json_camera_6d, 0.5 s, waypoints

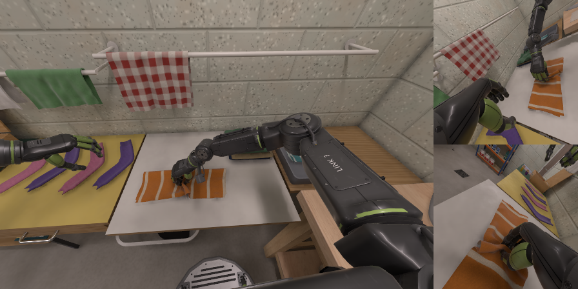R -144 168 643, -2 70 71, -100 2 -4, 4, tips 16 42 121, 21 61 124, 4 61 124, -13 59 121, -27 61 110. L -414 52 477, 23 50 84, -67 71 -24, 45, tips 15 -17 124, 21 -77 126, 4 -77 126, -13 -78 121, -28 -80 110. Base. Head -8 45. Camera 588, 0 -71 -71
{"right": {"position": [-0.144, 0.168, 0.643], "rotation": [0.043, 0.714, -0.699, -0.999, 0.019, -0.043], "gripper": 0.004, "thumb": [0.016, 0.042, 0.121], "index": [0.021, 0.061, 0.124], "middle": [0.004, 0.061, 0.124], "ring": [-0.013, 0.059, 0.121], "little": [-0.027, 0.061, 0.110]}, "left": {"position": [-0.414, 0.052, 0.477], "rotation": [0.709, 0.505, -0.492, -0.668, 0.706, -0.237], "gripper": 0.045, "thumb": [0.015, -0.017, 0.124], "index": [0.021, -0.077, 0.126], "middle": [0.004, -0.077, 0.126], "ring": [-0.013, -0.078, 0.121], "little": [-0.028, -0.080, 0.110]}, "base": [0.000, 0.000, 0.000], "head": [-0.139, 0.785]}

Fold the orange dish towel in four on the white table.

{"right": {"position": [-0.142, 0.165, 0.640], "rotation": [0.045, 0.711, -0.702, -0.999, 0.027, -0.037], "gripper": 0.000, "thumb": [0.017, 0.052, 0.117], "index": [0.020, 0.053, 0.122], "middle": [0.004, 0.057, 0.123], "ring": [-0.013, 0.057, 0.121], "little": [-0.027, 0.060, 0.109]}, "left": {"position": [-0.414, 0.052, 0.477], "rotation": [0.709, 0.505, -0.493, -0.668, 0.706, -0.237], "gripper": 0.045, "thumb": [0.015, -0.017, 0.124], "index": [0.021, -0.077, 0.126], "middle": [0.004, -0.077, 0.126], "ring": [-0.013, -0.078, 0.121], "little": [-0.028, -0.079, 0.110]}, "base": [0.000, 0.000, 0.000], "head": [-0.142, 0.786]}
